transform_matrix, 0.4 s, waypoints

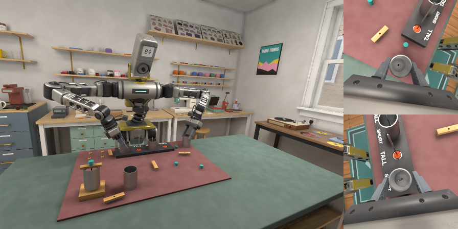R 373 -140 905, -1 50 -87, 100 1 0, 61. L 370 243 915, 13 -48 -87, -96 -27 0, 51. Base. Camera 1206 -222 1269, -90 38 -22, 38 92 6
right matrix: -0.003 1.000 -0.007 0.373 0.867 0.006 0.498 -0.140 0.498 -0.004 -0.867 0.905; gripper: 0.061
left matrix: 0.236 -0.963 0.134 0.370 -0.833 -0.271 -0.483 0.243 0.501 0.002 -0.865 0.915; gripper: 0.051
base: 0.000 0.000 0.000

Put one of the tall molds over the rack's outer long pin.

right matrix: -0.004 1.000 -0.005 0.373 0.868 0.006 0.497 -0.140 0.497 -0.003 -0.868 0.921
left matrix: 0.235 -0.963 0.135 0.370 -0.832 -0.271 -0.484 0.243 0.502 0.002 -0.865 0.931; gripper: 0.045
